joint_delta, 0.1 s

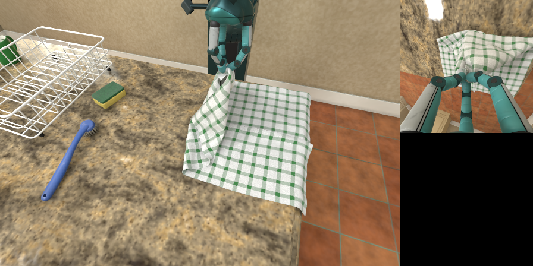R joints -24 46 113 -34 -110 -151, 567 147 204, 27 8 -96, -86 47 -21, 2, tips 0 -9 152, 8 5 151, -8 5 151. Torso joints 675. Camera 988 247 498, -57 -24 -79, -34 94 -4

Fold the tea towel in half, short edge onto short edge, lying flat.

R468500451493515539532t500530479i469482472m532481471
